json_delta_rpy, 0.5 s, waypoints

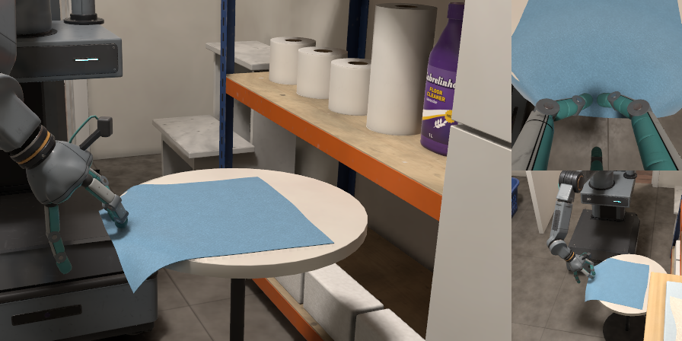R 657 59 473, -1 65 -76, 88 -36 -32, 63, tips 0 -15 145, 10 3 145, -81 47 141. Camera 1645 -152 896, -87 38 -32, 39 92 3

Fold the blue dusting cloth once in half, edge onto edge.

{"arm": {"position": {"x": -0.8, "y": -0.2, "z": -1.8}, "rotation": {"roll": -0.1, "pitch": 0.1, "yaw": 0.1}, "grip": 0.39, "thumb": {"thumb_x": 0.0, "thumb_y": 2.8, "thumb_z": 0.6}, "index": {"index_x": -5.5, "index_y": 11.5, "index_z": 2.1}, "middle": {"middle_x": 14.2, "middle_y": -8.1, "middle_z": 7.1}}}
